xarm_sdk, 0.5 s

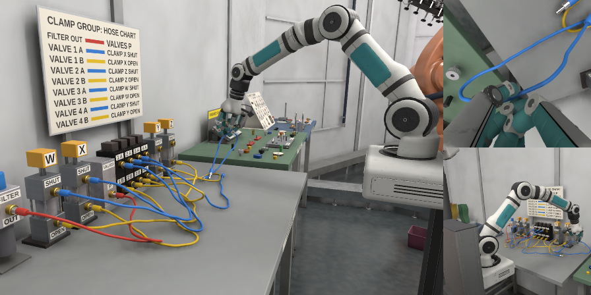R 707 -196 153, 26 -4 -97, 94 25 24, 16, tips 0 -10 149, -20 6 93, 17 23 147, -6 8 148, 12 4 124. Base. Camera 160 1069 393, 40 -89 -22, -91 -41 1
arm.set_servo_cartesian([707.1, -195.9, 153.4, 166.1, 5.7, 103.6])
arm.set_gripper_position(86)
arm.move_thumb(0.0, -9.8, 148.9)
arm.move_index(-20.0, 6.3, 93.2)
arm.move_middle(16.7, 23.1, 146.9)
arm.move_ring(-6.2, 7.6, 147.9)
arm.move_little(12.5, 3.9, 123.7)
base.move(0.0, 0.0, 0.0)

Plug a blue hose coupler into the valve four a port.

arm.set_servo_cartesian([697.0, -173.3, 199.4, 165.3, 7.1, 100.6])
arm.set_gripper_position(6)
arm.move_thumb(0.0, -4.7, 146.3)
arm.move_index(-20.0, 6.2, 93.4)
arm.move_middle(16.6, 23.0, 146.9)
arm.move_ring(-3.6, 3.8, 145.8)
arm.move_little(13.0, 4.6, 122.2)
